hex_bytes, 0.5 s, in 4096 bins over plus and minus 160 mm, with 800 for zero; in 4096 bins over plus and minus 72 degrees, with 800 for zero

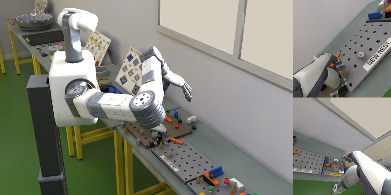R 115 672 1345, 0 100 0, 99 0 16, 96, tips 15 -12 123, 21 106 124, 4 106 125, -13 107 122, -28 104 102. L 69 1090 1624, 5 100 1, -96 6 -27, 27, tips 15 -26 124, 24 -68 126, 6 -68 125, -10 -41 64, -22 -39 58. Base. Camera 1126, 0 44 90, 100 1 0

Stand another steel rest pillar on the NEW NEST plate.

8008008008008008000008008008008008008008008008008008008008008008003F59696767E77E76629977FF8258008007DA8008007DA80080080A818800800800800800800
